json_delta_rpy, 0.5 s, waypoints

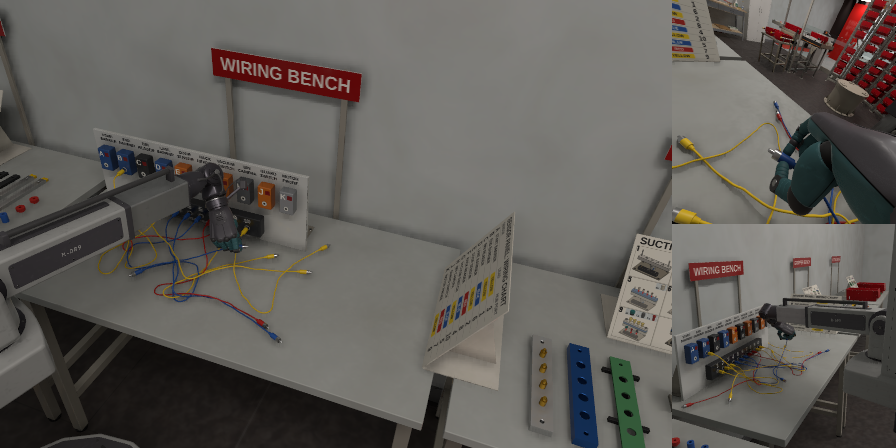R 669 -133 106, 23 -23 -94, -71 -70 0, 0, tips 18 36 104, 19 59 104, 7 33 70, -8 29 65, -17 31 57. Base. Camera -146 -984 1047, 68 44 -58, 58 -81 6

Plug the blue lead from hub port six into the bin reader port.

{"arm": {"position": {"x": -29.6, "y": 110.5, "z": 37.6}, "rotation": {"roll": 2.5, "pitch": -7.0, "yaw": 17.4}, "grip": 0.01, "thumb": {"thumb_x": 0.0, "thumb_y": 5.5, "thumb_z": -3.0}, "index": {"index_x": 1.0, "index_y": -5.6, "index_z": -3.2}, "middle": {"middle_x": -0.1, "middle_y": -0.1, "middle_z": 0.3}, "ring": {"ring_x": -0.4, "ring_y": 0.1, "ring_z": -0.8}, "little": {"little_x": 0.7, "little_y": 0.1, "little_z": 0.6}}, "base": {"forward": 0.1, "left": -0.1, "turn_left": 0.0}}
